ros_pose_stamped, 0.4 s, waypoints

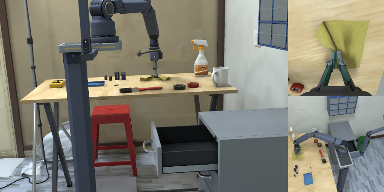R 371 501 757, 0 0 -100, 16 99 0, 3. Camera 206 -1477 1090, 5 97 -23, 100 -6 -4
pose: {position: {x: 0.3706, y: 0.5007, z: 0.7574}, orientation: {x: 0.082, y: 0.997, z: 0.000, w: 0.001}}
gripper: {position: 0.0025}

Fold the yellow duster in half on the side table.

pose: {position: {x: 0.3775, y: 0.5413, z: 0.7592}, orientation: {x: 0.080, y: 0.996, z: 0.031, w: 0.004}}
gripper: {position: 0.0056}
